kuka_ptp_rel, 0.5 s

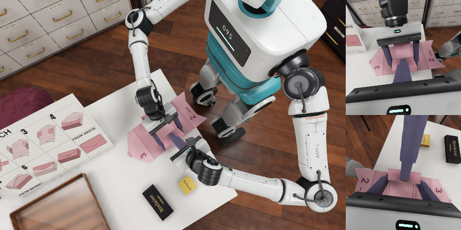R joints 66 9 -81 83 -99 65 -30, 423 138 858, -8 50 -86, 99 16 0, 88. L joints 42 64 -51 114 -79 58 -46, 421 142 920, 12 -70 -71, -99 -16 -1, 0. Torso joints 375. Base. Camera 482 313 1793, -11 -27 -95, -88 48 -3

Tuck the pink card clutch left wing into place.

R: PTP_REL {A1 0.00, A2 -0.11, A3 0.01, A4 -0.25, A5 0.08, A6 0.02, A7 -0.14}
L: PTP_REL {A1 -1.34, A2 -2.39, A3 -1.57, A4 -1.57, A5 -2.57, A6 -1.52, A7 -0.26}
L: GRIP(0.2)
